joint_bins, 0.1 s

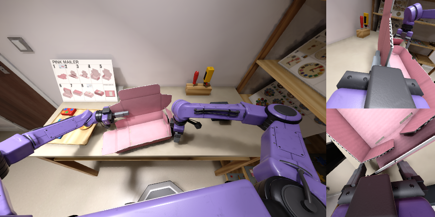R joints 83 51 86 123 -67 -102 36, 403 -145 51, 0 0 -100, 93 -37 0, 91. L joints 86 53 64 84 37 -70 -105, 542 127 125, 5 -100 -3, -100 -5 -2, 7. Torso joints 706. Base. Camera 126 -13 618, 63 -11 -77, -17 -99 0

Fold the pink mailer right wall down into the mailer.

129 127 128 128 129 127 129 247 128 128 128 128 128 128 128 1 128 128 128 128
